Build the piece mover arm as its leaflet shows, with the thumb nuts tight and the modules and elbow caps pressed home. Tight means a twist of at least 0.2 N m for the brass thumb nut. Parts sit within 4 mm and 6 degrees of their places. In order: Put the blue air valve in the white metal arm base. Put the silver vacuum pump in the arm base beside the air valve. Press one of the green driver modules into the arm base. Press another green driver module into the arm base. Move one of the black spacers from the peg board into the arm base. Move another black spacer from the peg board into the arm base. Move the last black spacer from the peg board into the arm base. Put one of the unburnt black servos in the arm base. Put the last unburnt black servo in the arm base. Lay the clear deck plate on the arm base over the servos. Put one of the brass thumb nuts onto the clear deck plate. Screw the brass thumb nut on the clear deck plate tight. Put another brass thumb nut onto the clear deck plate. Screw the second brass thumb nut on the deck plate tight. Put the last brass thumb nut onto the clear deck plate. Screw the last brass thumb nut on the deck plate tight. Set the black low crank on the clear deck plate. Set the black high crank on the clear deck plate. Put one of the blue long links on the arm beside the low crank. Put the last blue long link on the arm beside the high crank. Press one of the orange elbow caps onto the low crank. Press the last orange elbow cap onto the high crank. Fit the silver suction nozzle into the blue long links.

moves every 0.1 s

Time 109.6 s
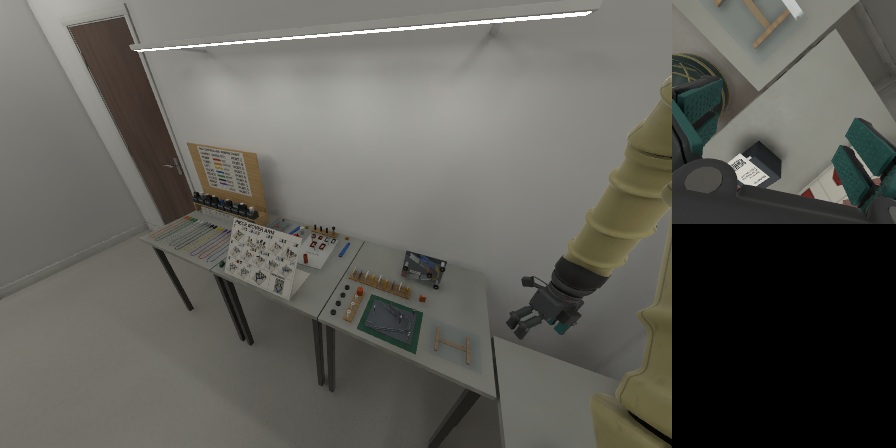C534 R642650342500600500599500512112e599484312 E494533

hold
R500499500 E490508
E465529
E432557
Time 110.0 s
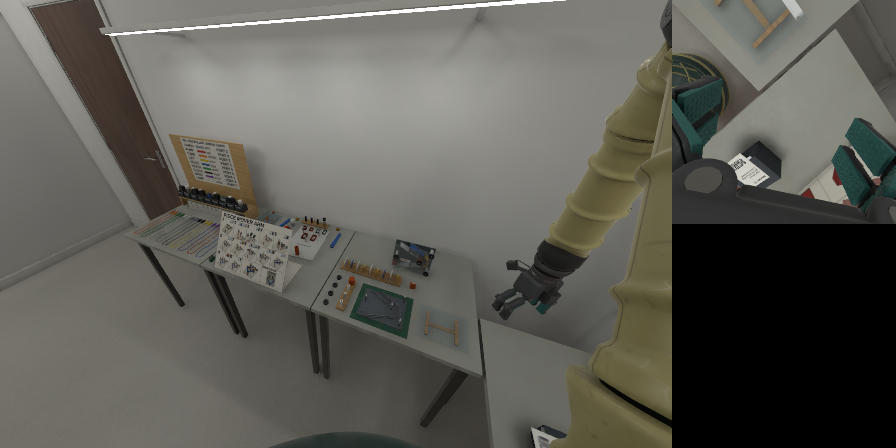C537 R632649354500600500598500520112e592483320 E489537

E402581
E387594
E391591
E413572
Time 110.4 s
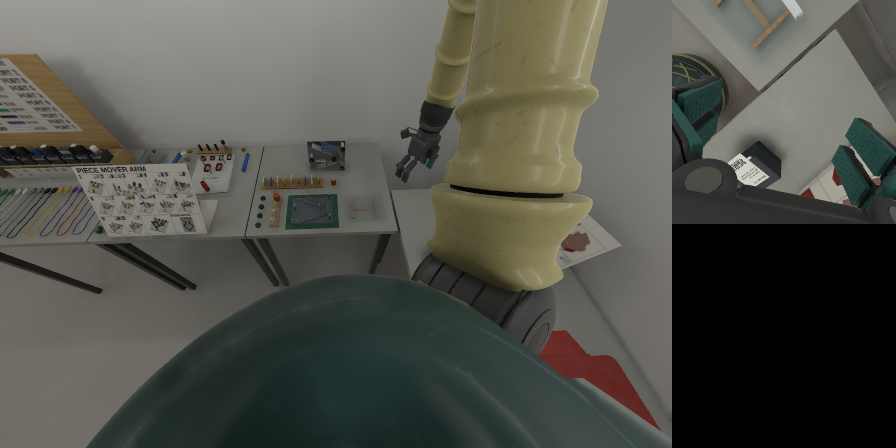C560 R560639404500600500578500562112e539473355 E463559

E447544
hold
hold
hold
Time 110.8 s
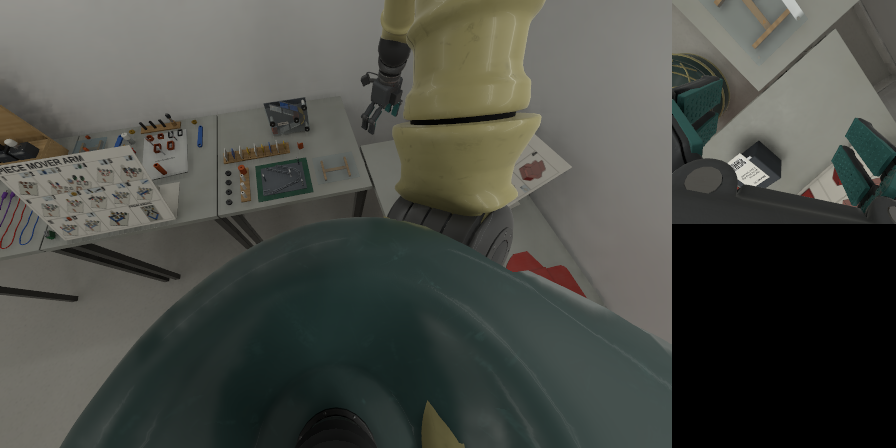C566 R537637412500600500570500572112e523471361 E455565

hold
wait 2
R500490499
R500479498
R500469498
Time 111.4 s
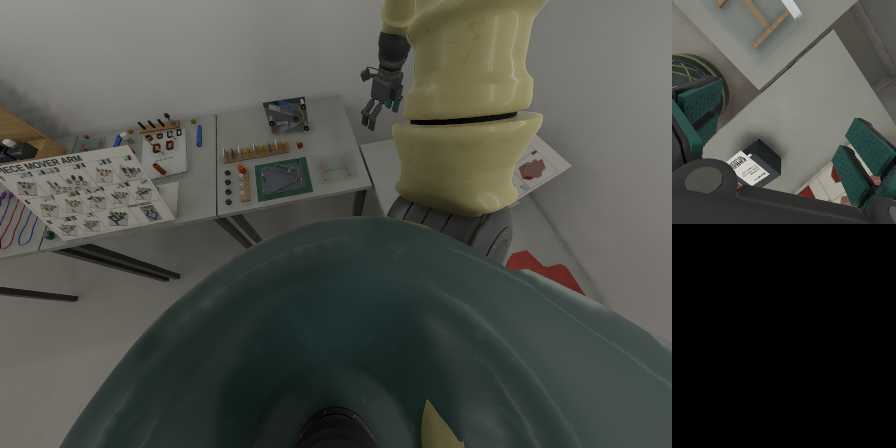C566 R537633412500600500570500572112e522468358 E455565

R500462498
R500460500
R500461501
R499464501e488485474
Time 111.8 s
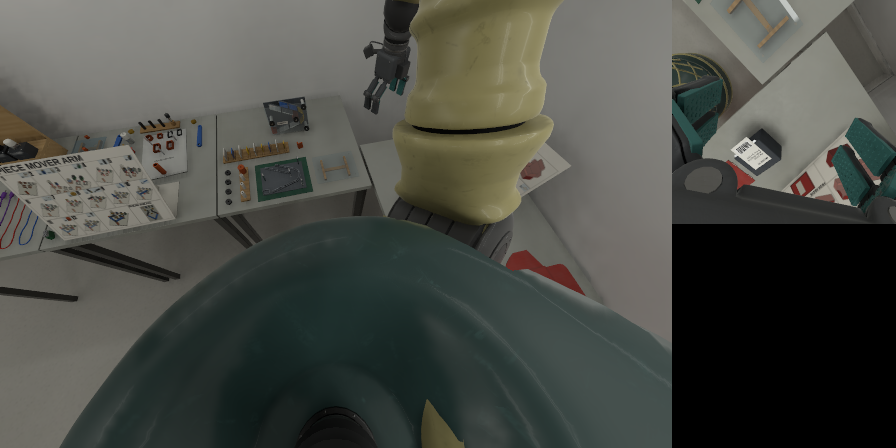C566 R537618412500600500570500572112e520459346 E455565

R499468500
R499476499
R500485499
R501494500
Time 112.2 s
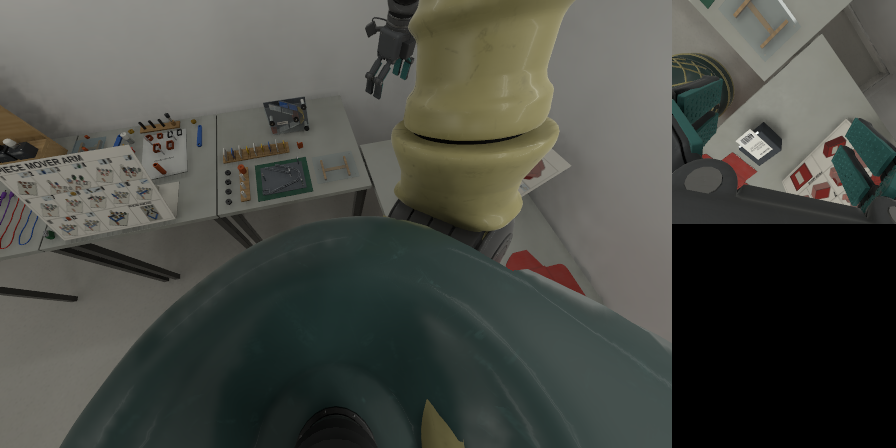C566 R537605412500600500570500572112e517455338 E455565

hold
R499500500
hold
hold
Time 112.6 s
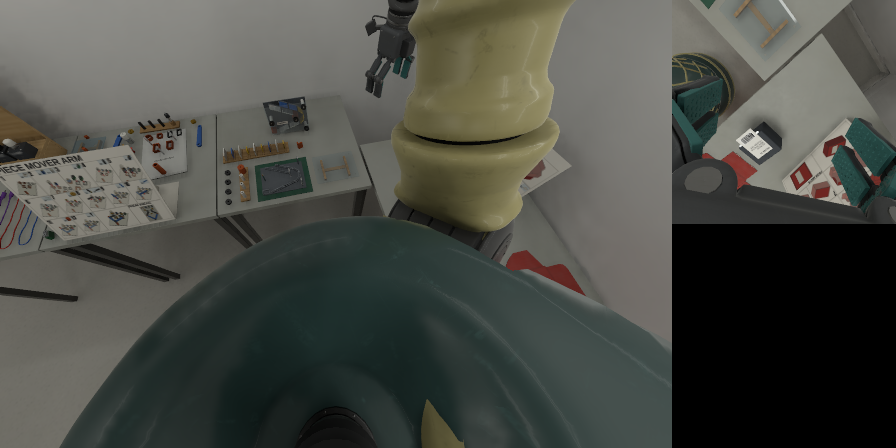C566 R537605412500600500570500572112e517455337 E455565

hold
E508496
E531484
E564468
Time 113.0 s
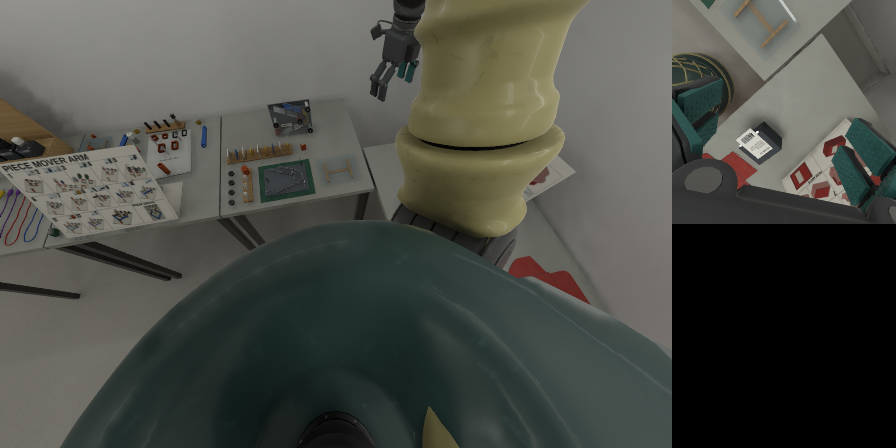C565 R544605410500600500572500569112e521455336 E457564

E595453
E612444
E612444
E595453
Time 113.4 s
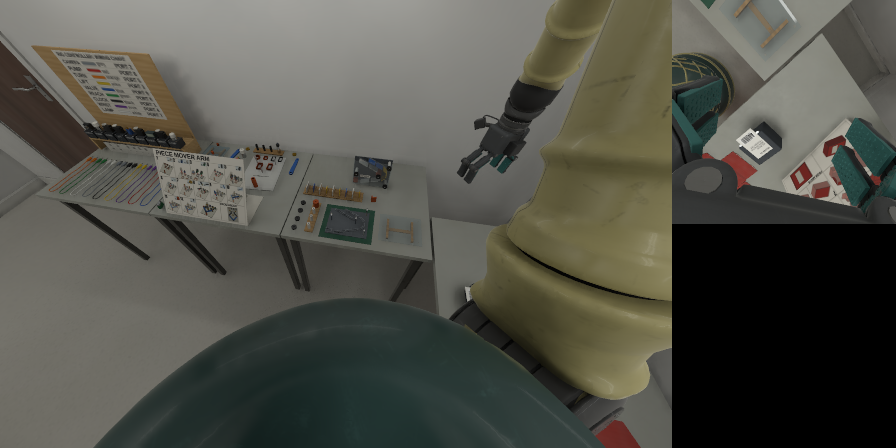C554 R607609378500600500593500537112e558459318 E479553

E562469
hold
hold
hold
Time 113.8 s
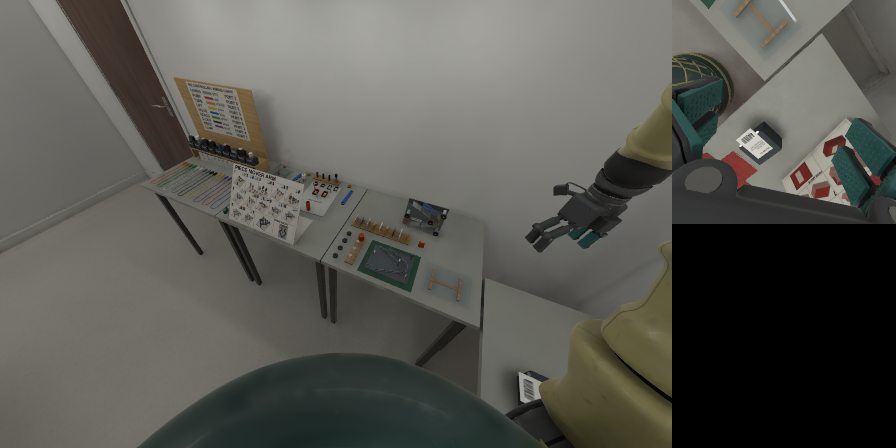C546 R644612343500600500599500511112e581462298 E495545

hold
hold
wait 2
B502500504
B505500511
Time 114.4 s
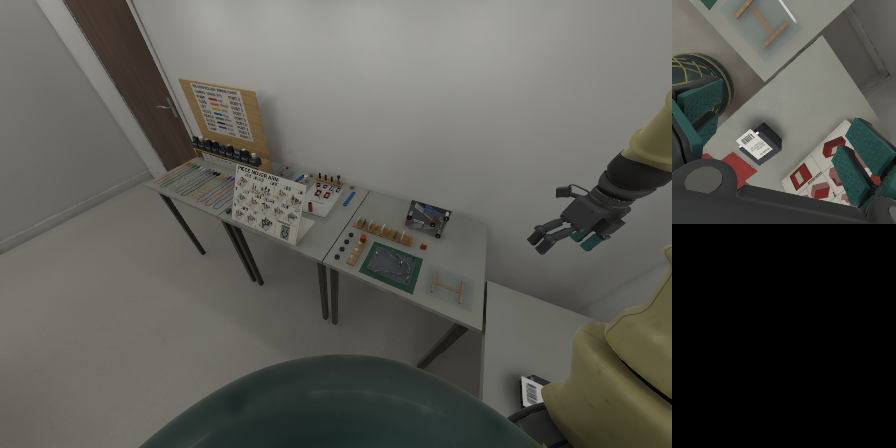C546 R645612342500600500599500510112e581462297 E495545

B508500520
R498500502 B512500530
R498499502 B517501539
B520501547
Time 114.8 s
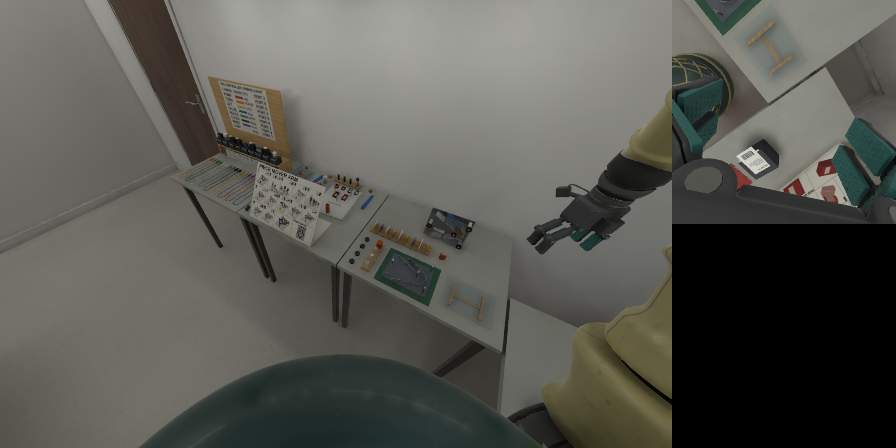C546 R644612342500600500599500510112e583462295 E495545

R498500502 B523501553
B526501560
B529502567
R498499501 B531502572
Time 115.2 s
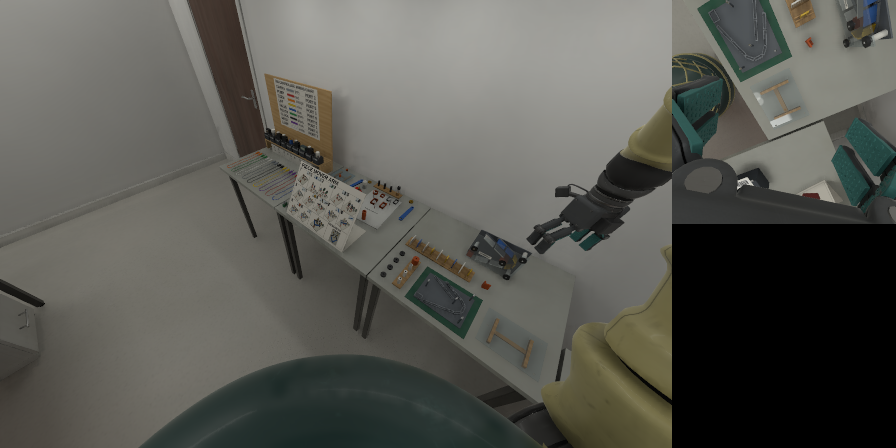C546 R644612342500600500599500510112e583462294 E495545

B532502574
B533502577
R499499499 B534503580
B534503580
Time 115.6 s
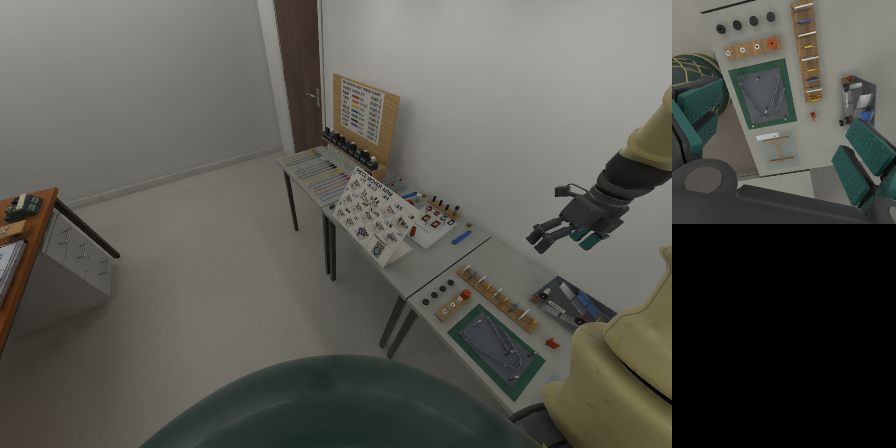C546 R644612342500600500599500510112e583462293 E495545

B534503578
B534503576
B532502573
B530502569
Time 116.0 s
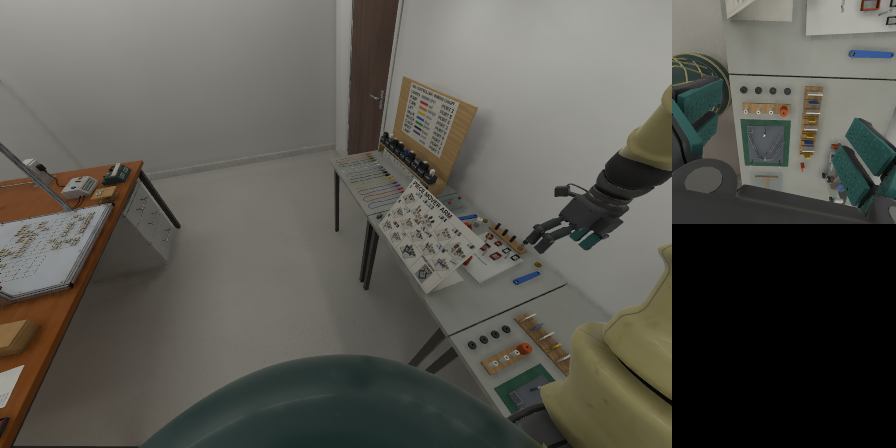C546 R644612342500600500599500510112e583462293 E495545

B529502566
B526502559
B522502552
R500499498 B519501544
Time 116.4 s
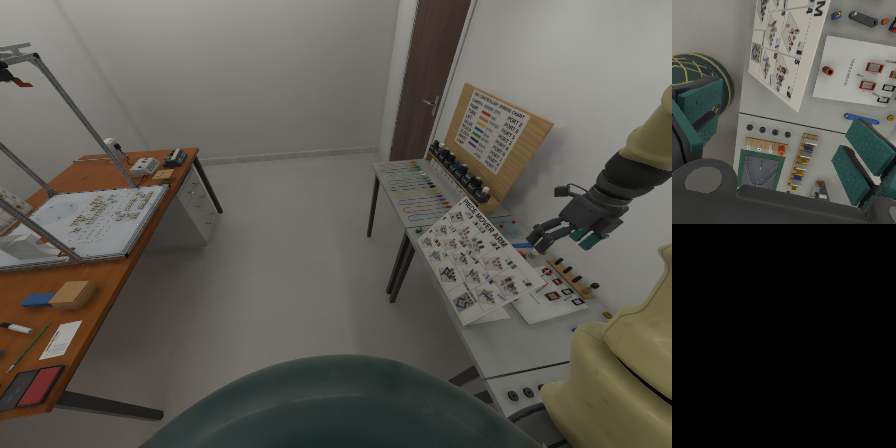C546 R644612342500600499599500510112e582462295 E495545

B516501536
R501499497 B512501529
B508501520
B504501510
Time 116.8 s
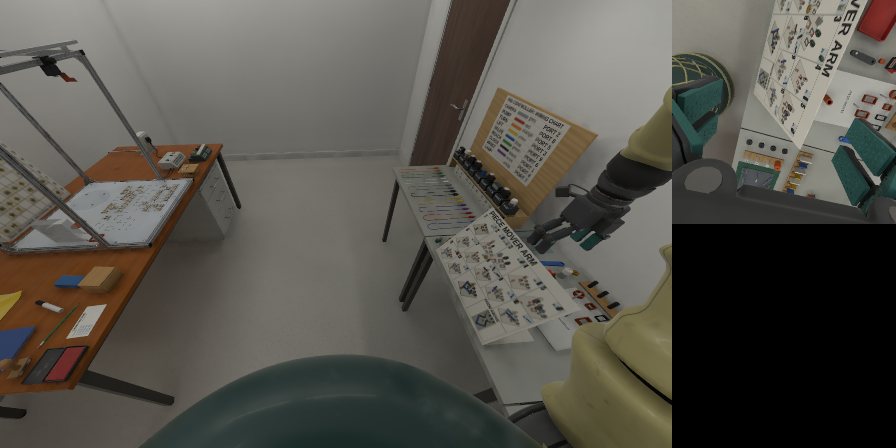C546 R645612342500600500599500510112e581462296 E495545

R501499497 B503501503
R501499497 B508501501
B516501500
B524501498
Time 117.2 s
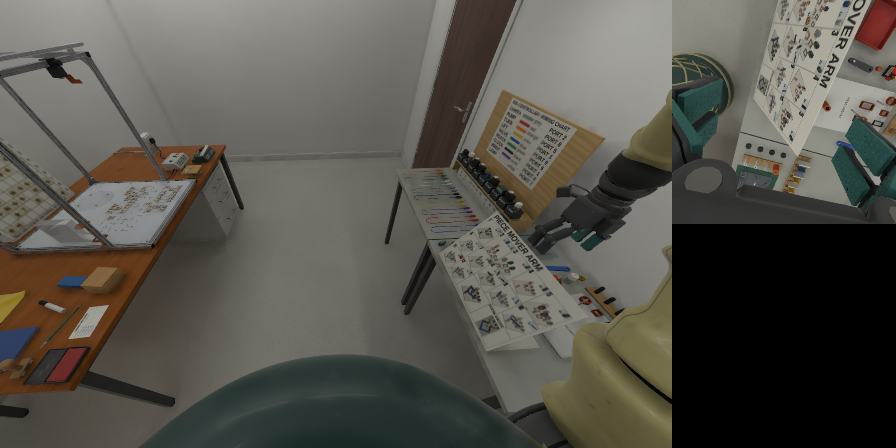C546 R645612342500600500599500510112e582462296 E495545

B532500496
B539500495
B546500496
B552500496
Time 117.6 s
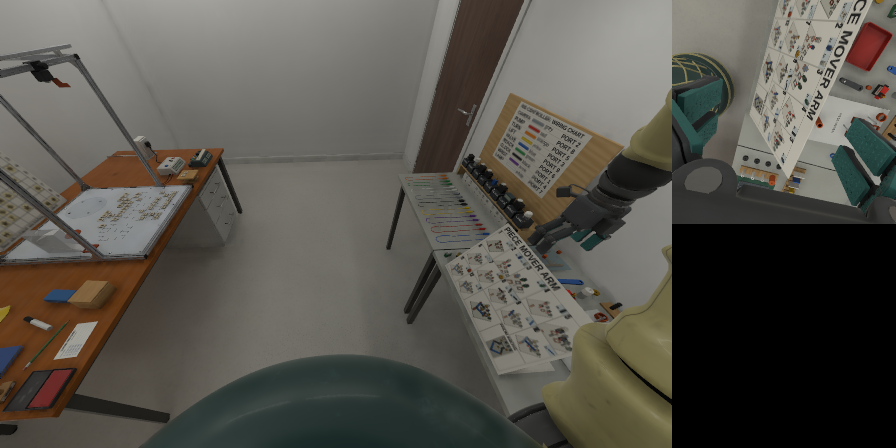C546 R645612342500600500599500510112e581462295 E495545

B557500496
B561500497
B564499497
B567499496
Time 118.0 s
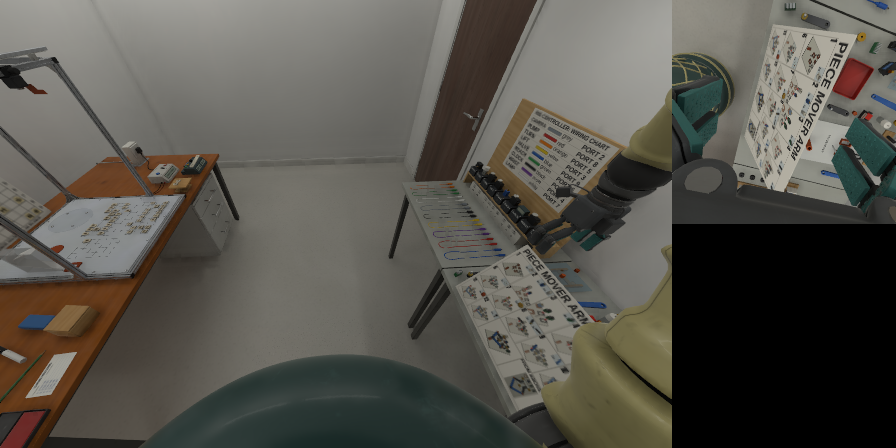C546 R645612342500600500599500510112e582462294 E495545

B569499498
B568499499
B567499500
B565500501
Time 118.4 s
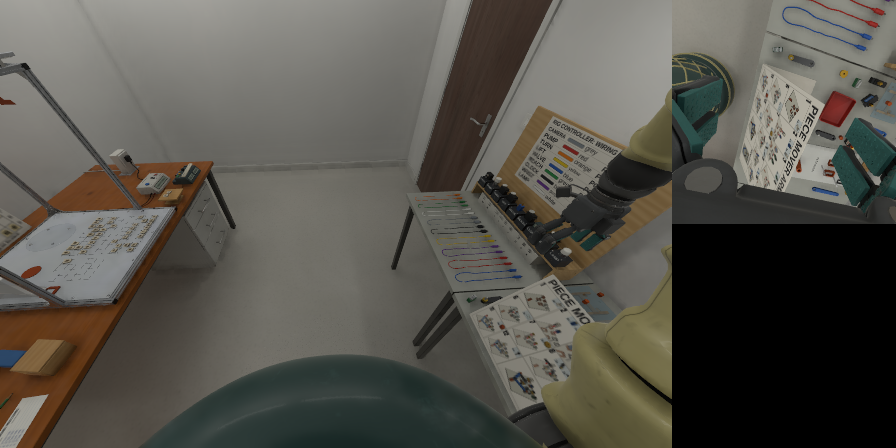C546 R645612342500600500599500510112e582462293 E495545

B562500501
B559500499
B553499499
B548500500
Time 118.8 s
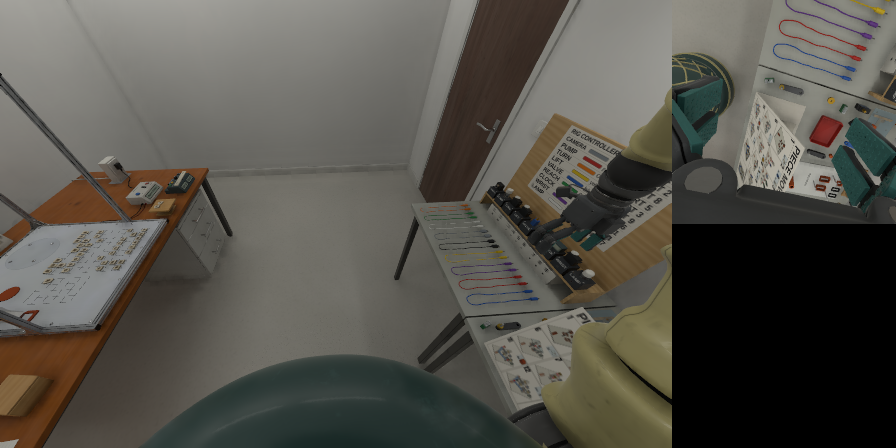C546 R645612341500600500599500510112e582462294 E495545

B541500502
B534500500
B527500500
B518500500
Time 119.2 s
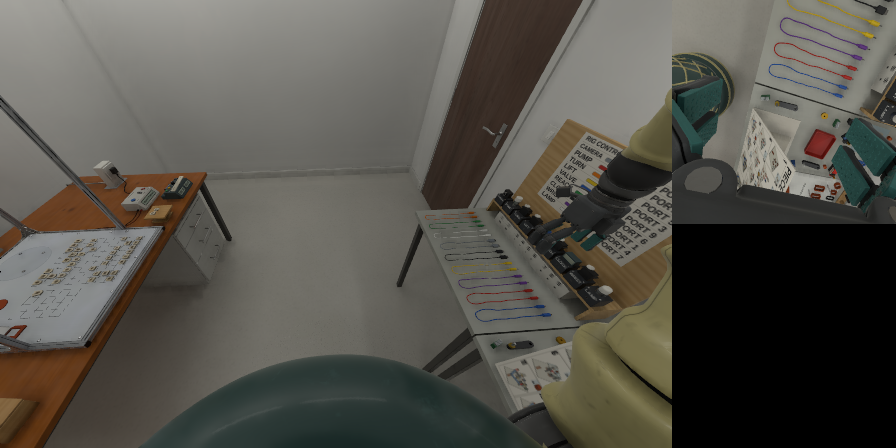C546 R645612341500600500599500510112e582462295 E495545

B510500500
B504500500
B502500496
B503500489
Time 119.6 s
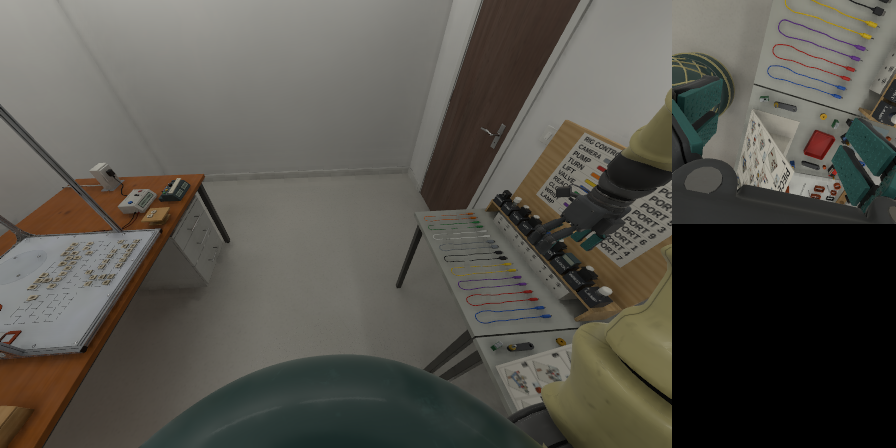C546 R645612342500600500599500510112e581462297 E495545

B505500482
B507499476
R500500499 B509499469
B511499463
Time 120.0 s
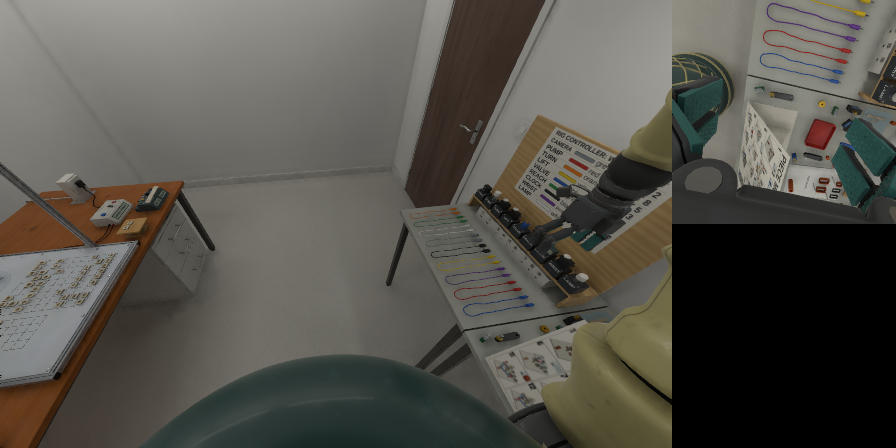C546 R645612341500600500599500510112e580462298 E495545

R500499499 B514499457
B516499451
B517499446
B518499441
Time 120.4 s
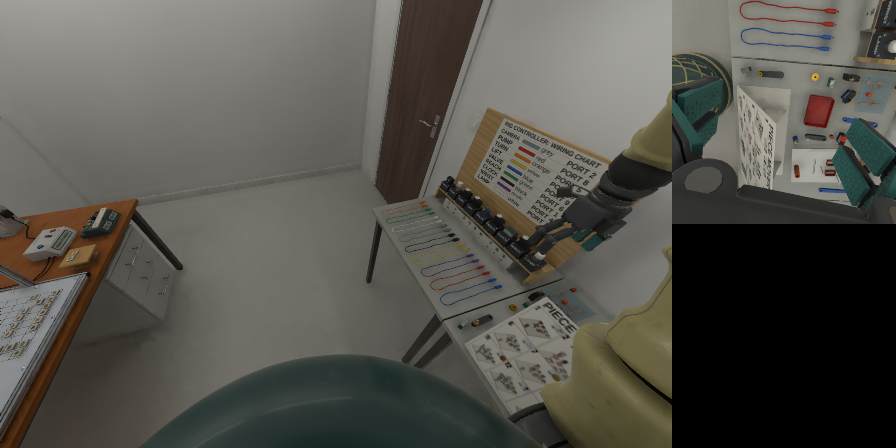C546 R645612341500600500599500510112e580462297 E495545

R500500499 B520498437
R500500499 B522498433
B523498430
R500500500 B523498427
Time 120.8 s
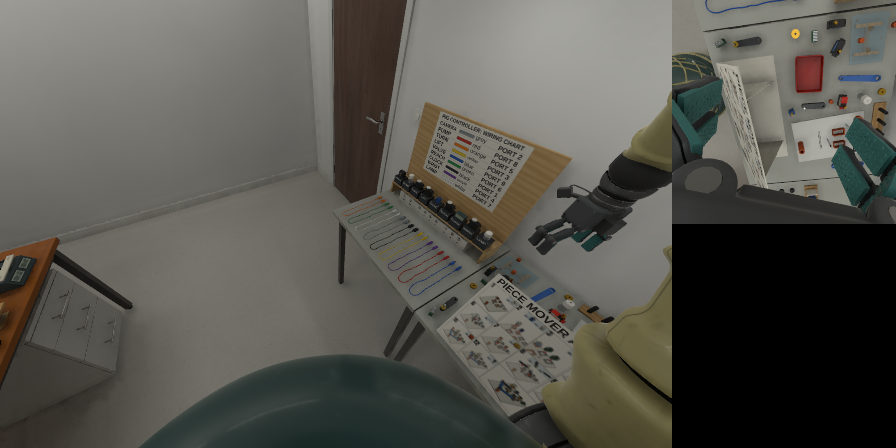C546 R645612341500600500599500510112e580462298 E495545

B524498424
B525498422
B526498419
B526498419
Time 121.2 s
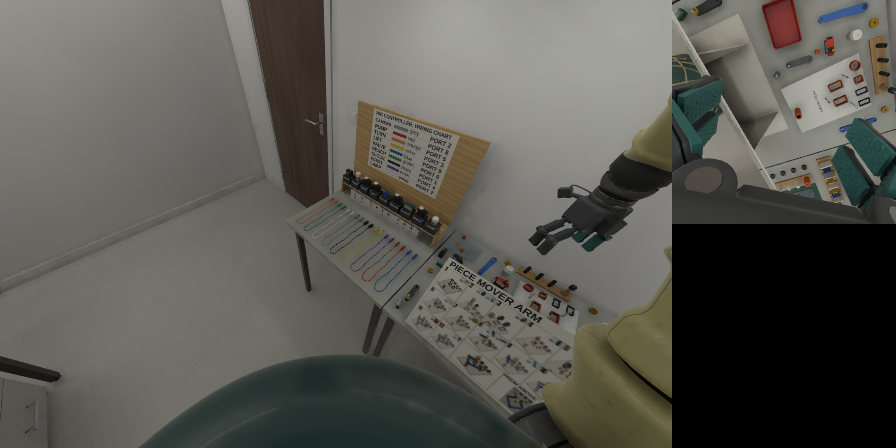C546 R645612341500600500599500510112e579462298 E495545

B526497418
B526497417
B526497420
B526497420
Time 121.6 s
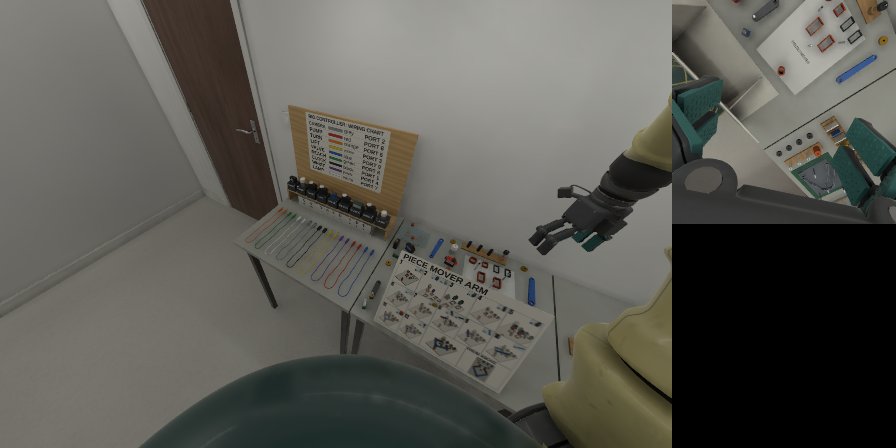C546 R645612341500600500599500510112e579462298 E495545

B525498421
B524498424
B524498424
B523498427
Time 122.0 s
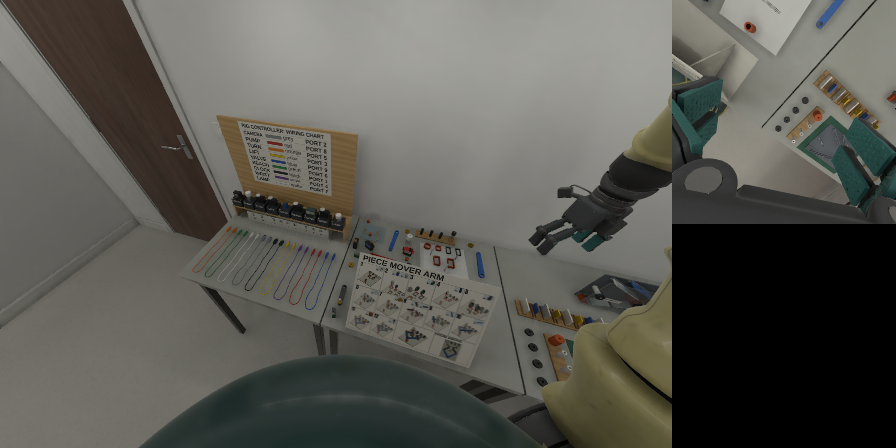C546 R645612341500600500599500510112e582462297 E495545

B522498431
B520498435
B519498440
B518498444
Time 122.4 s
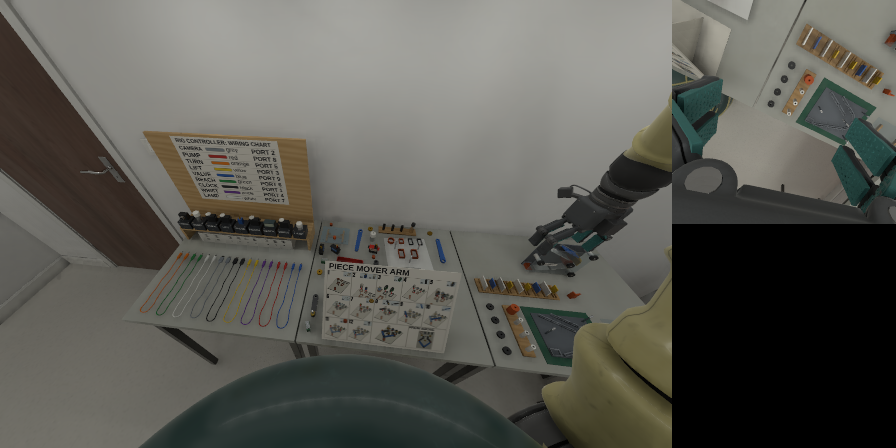C546 R645612341500600500599500510112e580462297 E495545

B516498449
B514498454
R499499500 B512498461
R498499500 B510498466
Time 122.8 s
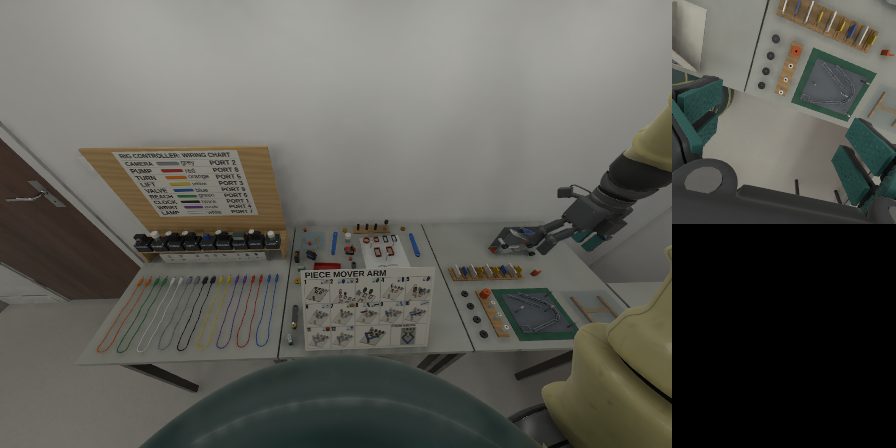C546 R645612341500600500599500510112e581462297 E495545

B508499472
B507499478
B505499483
R499500501 B502499490
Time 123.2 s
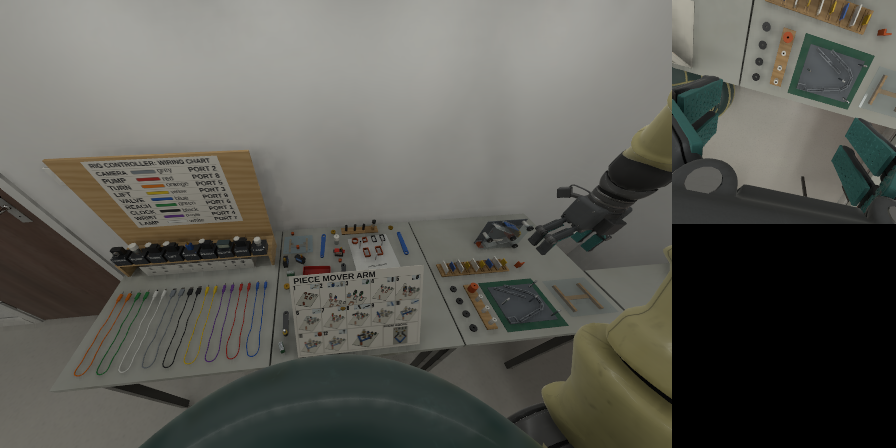C546 R645612341500600500599500510112e581462297 E495545

hold
R498499500
hold
hold
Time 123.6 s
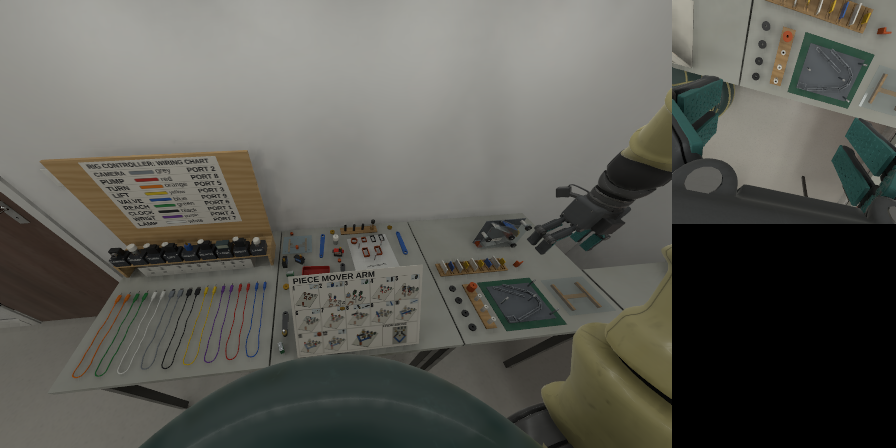C546 R645612342500600500599500510112e582462297 E495545

hold
hold
hold
hold
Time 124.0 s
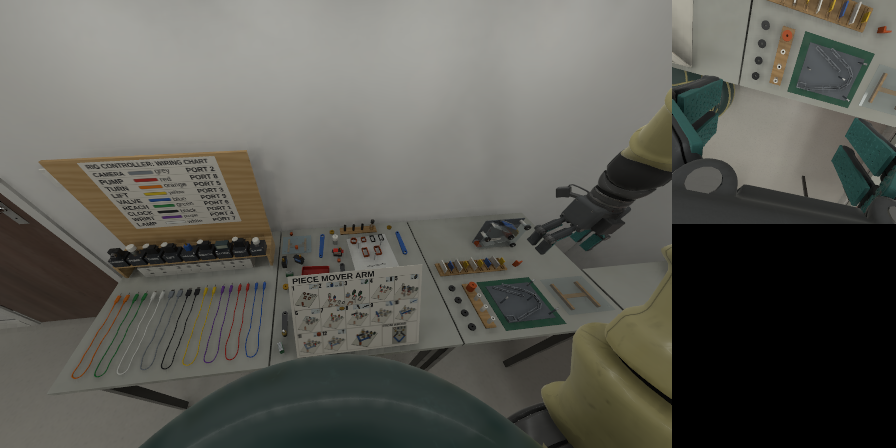C546 R645612342500600500599500510112e581462297 E495545

R493502506 B500500500
R485505514500500500497
R476509523500500500506
R469512530500500500504
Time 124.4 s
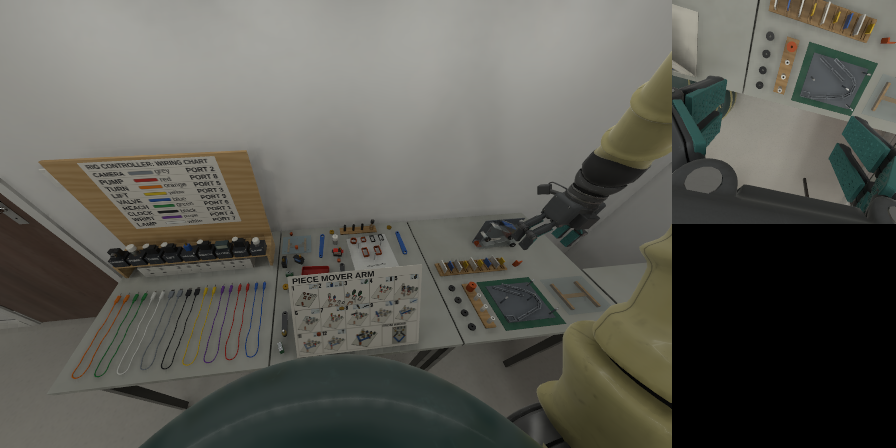C546 R637615349500600500599500510106e578464301 E495545

R468512531
R468511530501499500500
R468512529e482510519
R468514530501499501495
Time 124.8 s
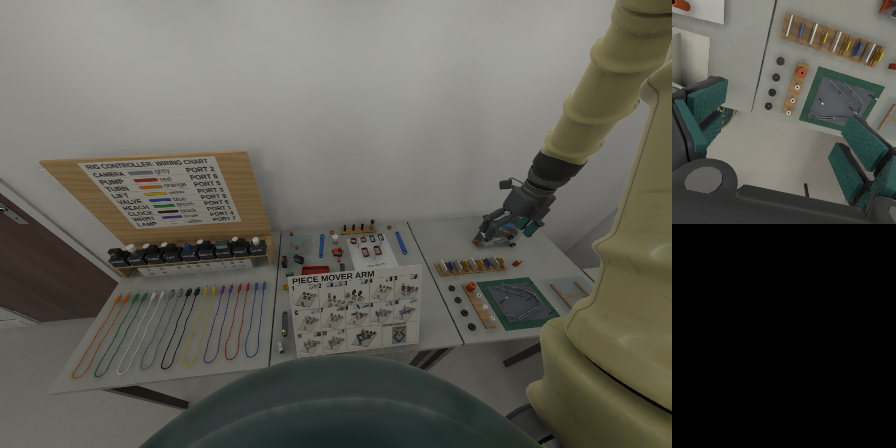C546 R623621362500600500599500511103e569468310 E495545

R467515530
R466515529500500500500
R465516528
R465517525501500500496
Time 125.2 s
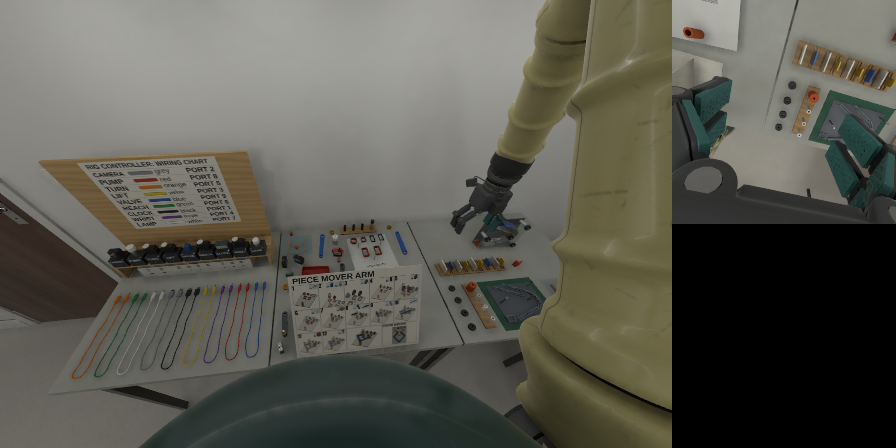C546 R609628373500600499599500512101e560474319 E495545

R465519524
R465520523e481516518
R464522521500499501497
R464523520500499500495
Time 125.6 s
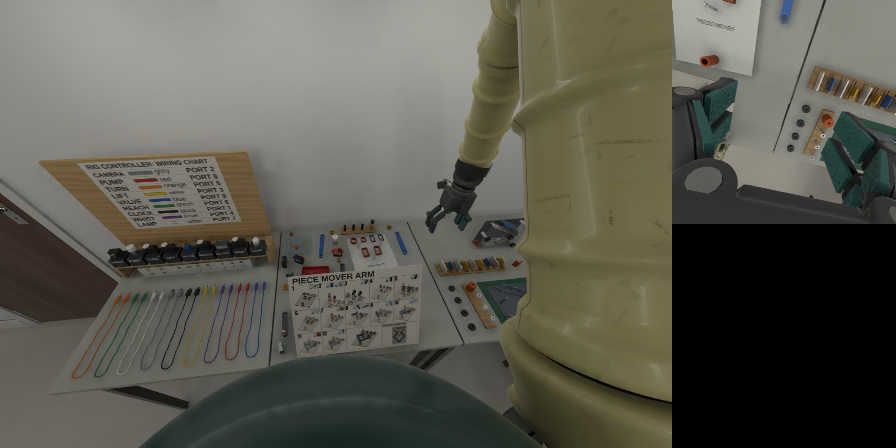C546 R593637383500600499599500512093e551482327 E495545

R464523518
R464523516e481518514
R464524514501499501500
R465526512501499501495e483519513
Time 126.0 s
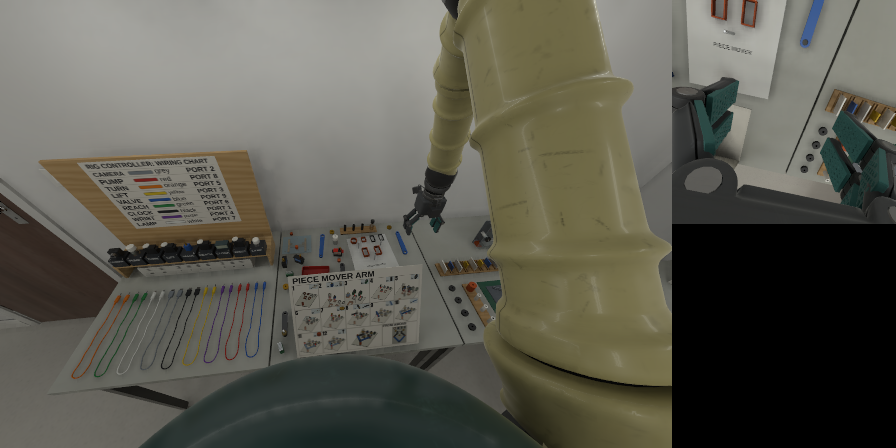C546 R577647391500600499599500513092e542490334 E495545

R466528511
R465529510
R465528510
R465528511501500500495
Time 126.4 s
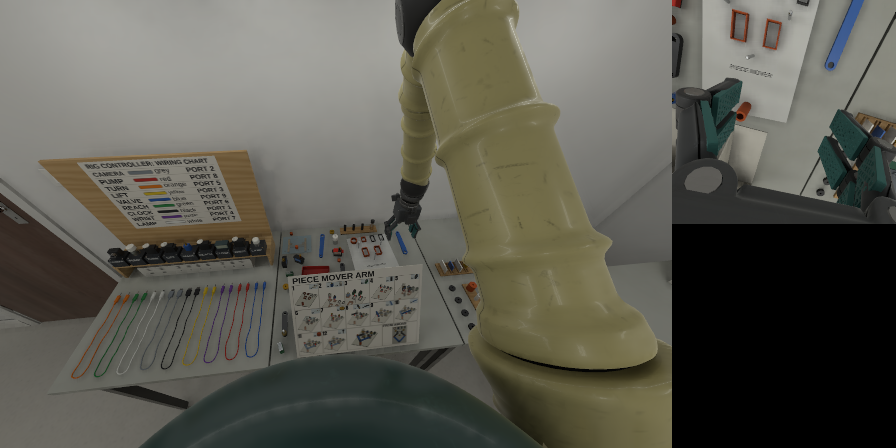C546 R560661396500600500599500513083e533500340 E495545

R465528510
R465527510500499500500
R469524509
R474520507e483518507
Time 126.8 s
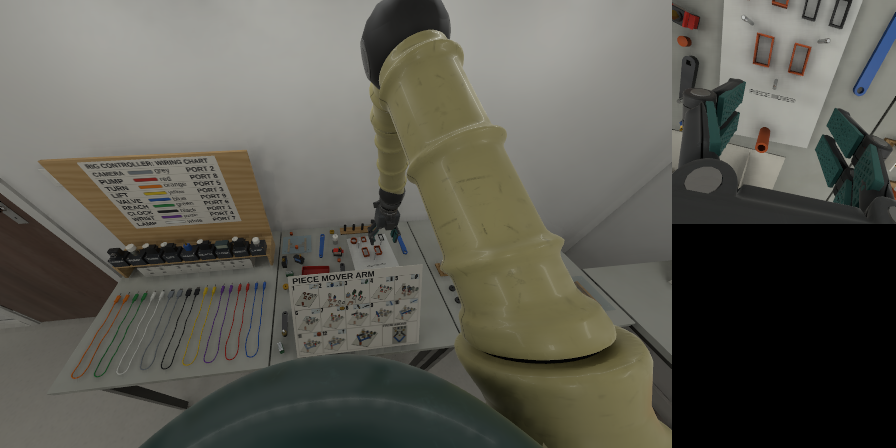C546 R547672399501600499599499514082e523510344 E495545

R481514505
R488509503501500501503
R494505501501500501503
R498501501500500500494
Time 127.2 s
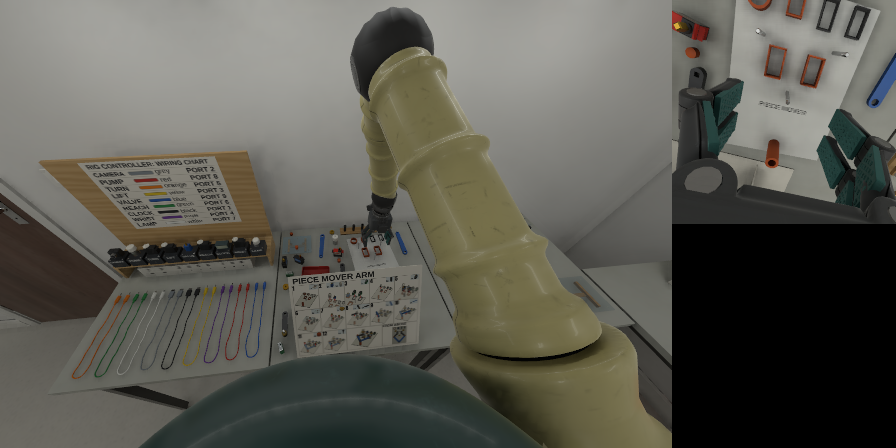C546 R541677401500600500599500514085e520515346 E495545

R500499500500500500500
hold
hold
hold
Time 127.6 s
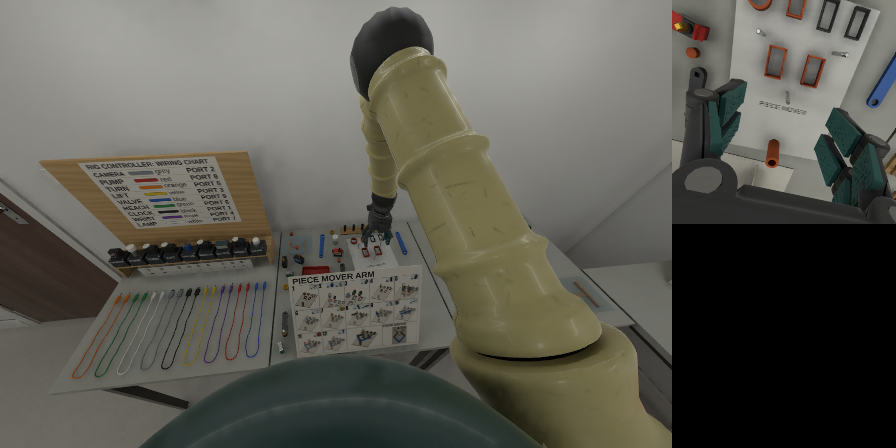C546 R541677401500600500599500514080e520515346 E495545

R496501497500504500500
R491503493500508500496
R486505489500512500500
R483505486500515500500
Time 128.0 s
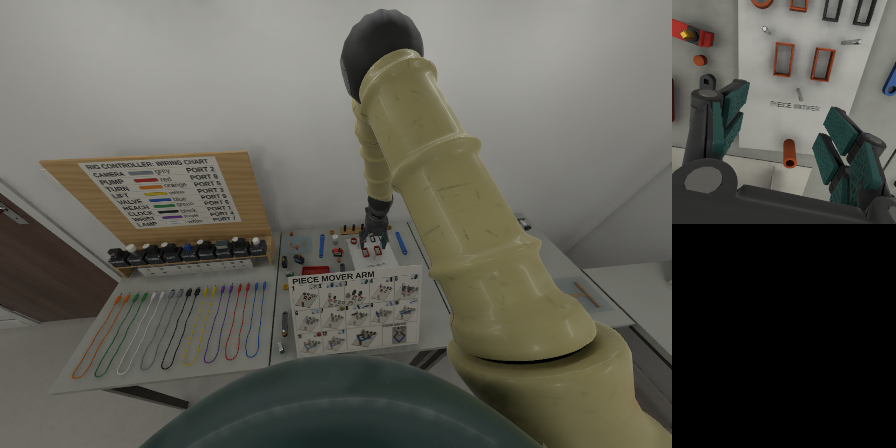C546 R538678398500600500600500502076e516515345 E495545

R482506485500517500497e488500495
R481506485500517500494e493499496
R481507484500517500500e494499497
R481507485500517500500e493500497
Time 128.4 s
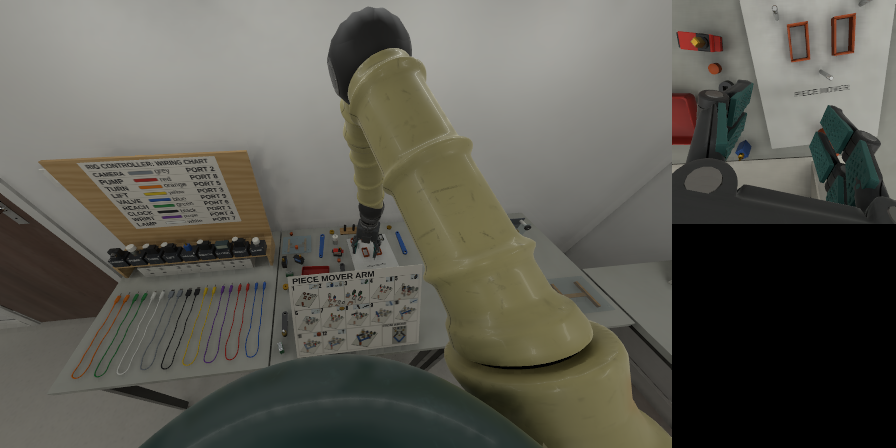C546 R528681391500600500596500473070e511515343 E495545

R480508486500517500500e493501498
R481508486500517500495e493501498
R481507485500517500500e493501498
R482506484500517500497e493501497
